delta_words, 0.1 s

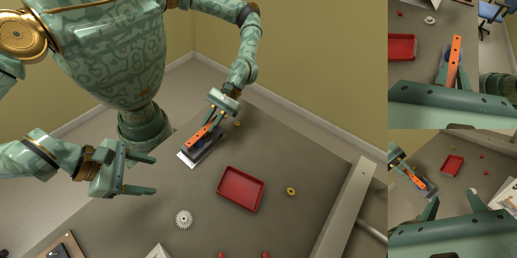R -105 410 153, 74 67 8, 12 -1 -99, 66. L 49 492 358, -52 65 -56, -72 1 69, 21. Base. Camera 588, 0 82 58, 100 0 0

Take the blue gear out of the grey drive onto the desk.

R right 0 L right 13 up 32 away 16 ccw 2 close 6 B500500500
